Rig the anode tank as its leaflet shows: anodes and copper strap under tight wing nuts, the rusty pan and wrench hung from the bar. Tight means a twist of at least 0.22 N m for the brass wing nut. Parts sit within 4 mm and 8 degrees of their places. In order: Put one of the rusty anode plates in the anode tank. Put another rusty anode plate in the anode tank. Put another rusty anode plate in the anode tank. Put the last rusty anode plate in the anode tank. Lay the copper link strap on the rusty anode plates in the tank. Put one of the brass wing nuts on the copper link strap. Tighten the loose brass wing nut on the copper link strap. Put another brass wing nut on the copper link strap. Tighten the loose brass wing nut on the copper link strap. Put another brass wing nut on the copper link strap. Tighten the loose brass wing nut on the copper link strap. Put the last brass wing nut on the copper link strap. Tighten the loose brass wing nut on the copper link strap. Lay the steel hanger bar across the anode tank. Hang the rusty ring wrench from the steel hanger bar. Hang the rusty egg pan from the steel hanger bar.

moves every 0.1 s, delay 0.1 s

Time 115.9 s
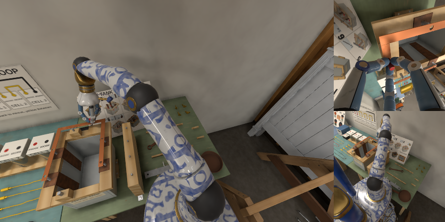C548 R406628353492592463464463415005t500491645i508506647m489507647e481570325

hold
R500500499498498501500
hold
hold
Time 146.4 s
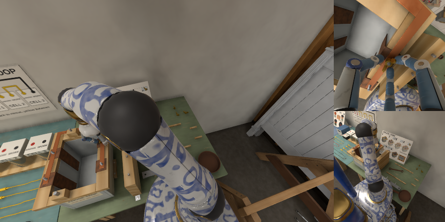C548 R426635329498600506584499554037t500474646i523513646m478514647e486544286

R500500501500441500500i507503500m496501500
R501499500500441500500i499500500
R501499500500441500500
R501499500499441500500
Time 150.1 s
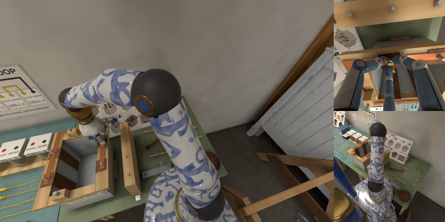C548 R422635330504600496448499414012t500487645i513508645m488506645e494544300

R500499500500559500500i490494495
R500499500500559500500
R500499500500559500500
R500499500500559500500
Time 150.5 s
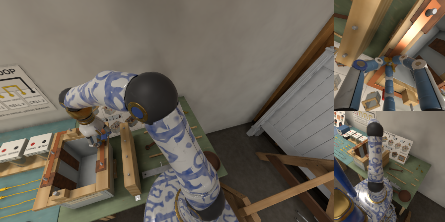C548 R423635332500600494401499484012t500487645i514507645m488506645e492543296

R499499500500559500500
R499500500500558500500
R500500500500558500500
R500499500500559500500
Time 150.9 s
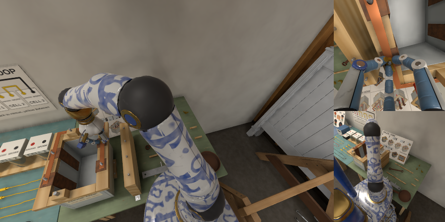C548 R425635332496600496424499565012t500486646i514507645m489506645e490543293

R500499501500559500500
R499500501500559500500
R499500501501559500500
R499499501501559500500
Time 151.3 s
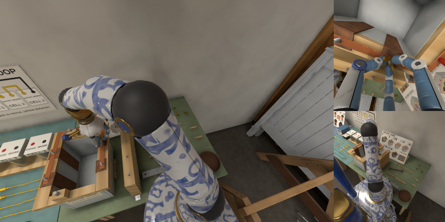C548 R426635331494600500500500600012t500486646i513507645m488505645e488544290

R499499501501559501500
R499500502500559501500
R499500502500559500500
R499500502500559500500e492503489
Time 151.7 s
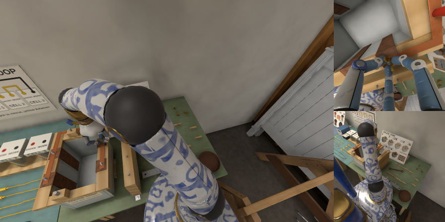C548 R426635329497600505577500564012t500486646i513507645m488505645e486544287

R500500502501559500500
R500500502501559500500t500508496i492495496m511497495
R500500502500555500500
R500500502500535500500
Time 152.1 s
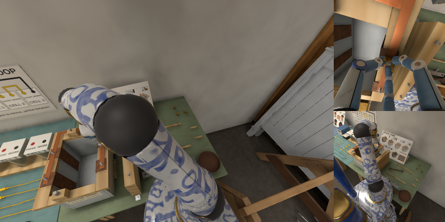C548 R425635328501600506600499494012t500486646i512507645m487505645e484544283

hold
hold
hold
Rt500504498i495497497m505498497
R501500502500497500500t500499500i499500500m501500500
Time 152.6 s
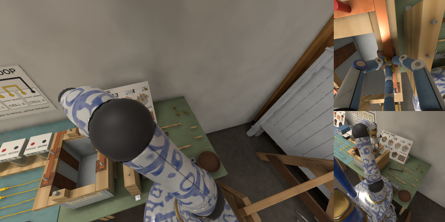C548 R424635328503600505593499464012t500487645i513508645m488506645e483545281

R501500502500490500500i501500500m499500500
R501500502500481500500t500498500i502500500m499501500
R501500502501464500500t500498500i502501500m499502500
R501500501501449500500t500497500i503502500m499503500
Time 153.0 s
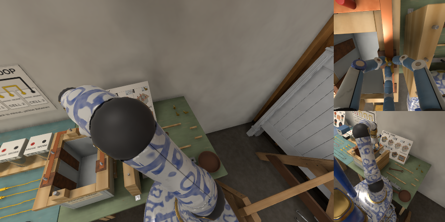C548 R425635328501600506598500483016t500485646i514508645m484506646e484544283

R502500501500441499500t500491501i508505501m494508500
R502500501500439499500t500487501i511506501m489511500
R502500501500439500500i509505501m488513501
R501500501500439500500t500494500m491512500
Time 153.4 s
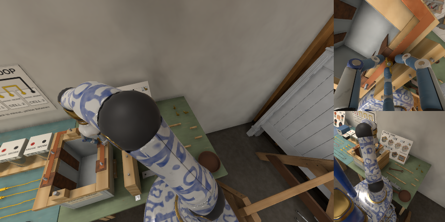C548 R426635329498600506585499553032t500476646i521512646m478509646e486544285

R500500501500440500500m497504500
R500500500500440500500t500499500m502498500
R501500500500441500500
R500500500500441500500
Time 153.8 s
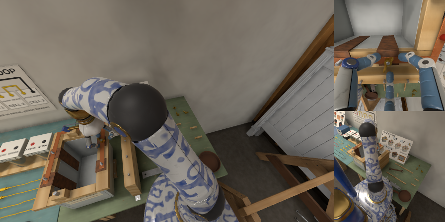C548 R426635331494600502502498600046t500470646i526515647m472517646e489543290

R500500500500441499500
R500500500500441499500
R500500500499441500500
R500500500499440500500
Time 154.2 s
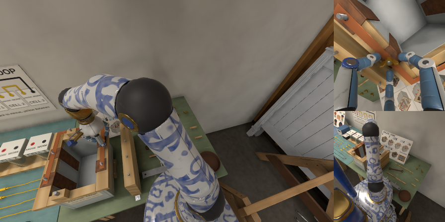C548 R425635332495600497425499566044t500470647i526515647m474516646e491543294

R500500500500440500500
R500500500500441500500
R500499500500441500500
R500499500500441500500e503500505
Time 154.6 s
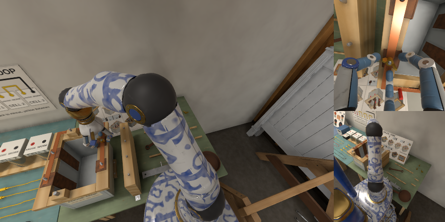C548 R423635332500600494401499484044t500470647i526515647m474516646e493544298

R501500500500441500500
R500500499500441500500
R500500500500441500500
R500500500501441500500
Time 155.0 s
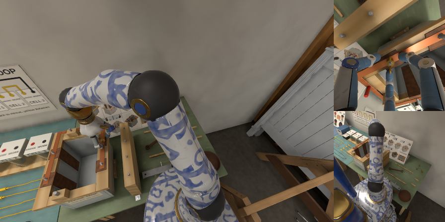C548 R422635330505600496449499414044t500470647i526515647m474516646e494544301

R500500500500441500500
R501500500500441500500
R501500501500441500500
R501500500500444500500
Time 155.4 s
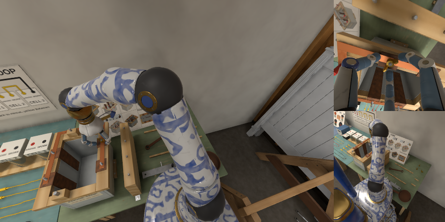C548 R423635329506600501533499406044t500470647i526515647m474516646e497545306

R500500500500465500500
R500500500500487500500
hold
hold
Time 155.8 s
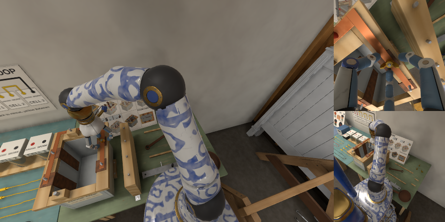C548 R424635328505600504570499428044t500470647i526515647m474516646e497546308

R500499500500502500500t500503500i498498500m501499500
R500499500500505500500t500508500i493496500m506496500
R500500500500513500500t500512500i490494500m509494500
R500500500500522500500t500512500i489494500m510494500
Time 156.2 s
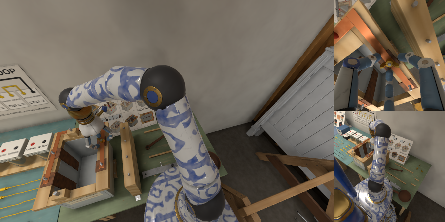C548 R424635328505600503565499424036t500475647i522513647m477514646e497546307

R500500499500538500500t500505500i495497500m510494500
R500500500500551500500t500504500i499500500m504498500
R499500499500557500500i499501499m504498500
R499500500500559500500t500503499i492498497m503498498
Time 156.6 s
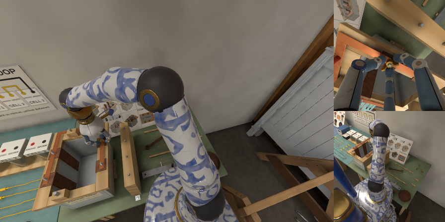C548 R423635329506600500511499401020t500484647i519508648m485509647e495545303

R500500500500559500500t500505497i487495495m507495496
R500500500500559500500t500508495i482493492m511493493
R499499500500559500500
R498499500500559500500t500506498i484502495
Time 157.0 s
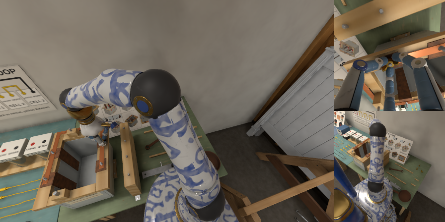C548 R423636331504600495431499428011t500489644i514501645m488509646e493544299

R499499500501559500500t500506498i490502497m509492494
R498499501501559500500
R498499501500559501500
R498499501500559501500
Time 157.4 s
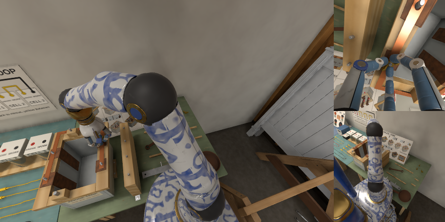C548 R424636332500600494400500495011t500488645i514501645m487508645e492544297

R499499502500559500500
R499499502500559500500
R499499502501559500500t500507496i491503498m509493495
R500499503501559500500
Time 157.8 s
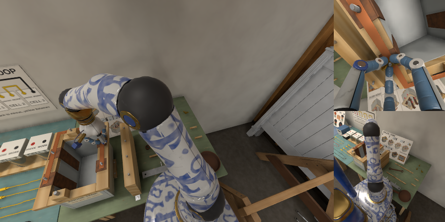C548 R426636331495600497440499580011t500488645i514501645m487507645e490543292

R500499503500559500500
R501499503500559501500e494501489
R501500503501559500500
R501500503501559500500
